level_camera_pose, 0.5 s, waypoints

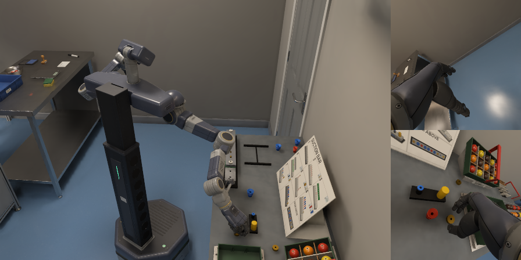R 161 1135 892, 1 100 0, 81 0 -58, 37, tips 15 21 124, 23 73 125, 6 73 125, -10 40 66, -21 39 60. L -470 951 2037, 0 100 0, 0 0 -100, 96, tips 15 12 123, 21 -106 124, 4 -106 125, -13 -107 122, -28 -104 102. Base. Camera 2023, -1 56 83, 100 2 0
R540784473501600500581500442037t500500500i500500500m500500500r500500500l500500500 L382738759500600500500500400096t500500500i500500500m500500500r500500500l500500500 B500500500

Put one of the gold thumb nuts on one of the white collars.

R540789473501600500581500442037
